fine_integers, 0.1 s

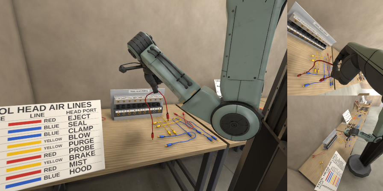R 306 -189 309, -30 -26 -92, 30 -94 16, 0, tips 22 46 129, 25 63 131, 8 54 75, -14 52 67. Base. Camera 103 386 491, 41 -85 -32, -89 -45 6
30555,-18853,30858,28528,4022,-4982,0,2219,4645,12928,2493,6334,13130,803,5448,7528,-1355,5154,6710,0,0,0

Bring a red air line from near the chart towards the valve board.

31367,-18269,27725,29613,2697,-4052,10,2344,5489,12500,2633,5553,12660,802,5452,7523,-1356,5154,6777,3,0,0
